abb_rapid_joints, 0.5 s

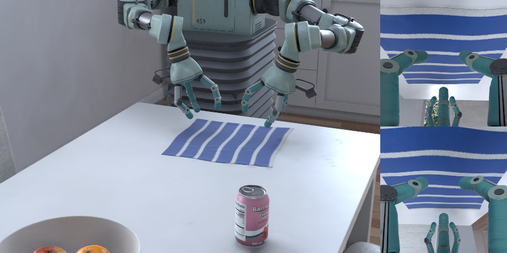R joints 89 -6 -91 50 -103 87 54, 575 151 86, -3 34 -94, -91 38 17, 66, tips 0 -34 147, 30 17 146, -48 28 146. L joints 73 52 -63 76 -122 111 21, 559 342 86, 3 -34 -94, 82 55 -17, 67, tips 0 34 147, 30 -17 147, -49 -28 146. Torso joints 252. Camera 2134 827 657, -86 -39 -34, -41 91 -1
T_ROB_R: MoveAbsJ [88.8,-6.4,-91.1,50.1,-102.7,86.6,53.6], vmax, fine, tool0;
T_ROB_R: g_MoveTo 66.4;
T_ROB_R: Set_thumb [0.0,-34.0,146.7];
T_ROB_R: Set_index [29.6,17.0,146.5];
T_ROB_R: Set_middle [-47.9,27.9,146.4];
T_ROB_L: MoveAbsJ [72.9,52.0,-62.8,76.2,-122.2,111.2,21.3], vmax, fine, tool0;
T_ROB_L: g_MoveTo 67.0;
T_ROB_L: Set_thumb [0.0,34.2,146.9];
T_ROB_L: Set_index [29.6,-17.2,146.5];
T_ROB_L: Set_middle [-48.6,-28.0,146.5];
Set_torso [252.5];

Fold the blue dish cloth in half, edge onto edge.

T_ROB_R: MoveAbsJ [82.5,-8.0,-92.5,45.6,-103.7,81.6,51.8], vmax, fine, tool0;
T_ROB_R: g_MoveTo 66.6;
T_ROB_R: Set_thumb [0.0,-34.8,146.8];
T_ROB_R: Set_index [29.2,17.3,146.5];
T_ROB_R: Set_middle [-48.2,28.2,146.4];
T_ROB_L: MoveAbsJ [65.6,50.8,-61.6,74.3,-121.6,103.5,22.3], vmax, fine, tool0;
T_ROB_L: g_MoveTo 67.1;
T_ROB_L: Set_thumb [0.0,34.0,146.9];
T_ROB_L: Set_index [29.7,-17.1,146.5];
T_ROB_L: Set_middle [-48.5,-27.6,146.4];
